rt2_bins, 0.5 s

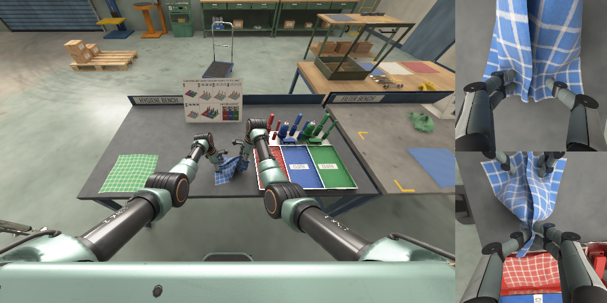R 603 -84 106, 1 15 -99, 100 -2 0, 0, tips 0 -8 145, 12 8 145, -12 8 145. L 601 40 26, -1 -30 -96, -100 -1 1, 47, tips 0 33 145, 12 -32 147, -12 -31 146. Base. Head 0 52. Camera 131 0 774, 61 0 -79, 0 -100 0

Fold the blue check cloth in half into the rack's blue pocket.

0 128 128 128 128 128 128 255 128 128 128 128 128 128 128 128 128 128 128 128 128 128 128 205 128 117 128 128 137 128 128 138 128 128 128 128 128 128
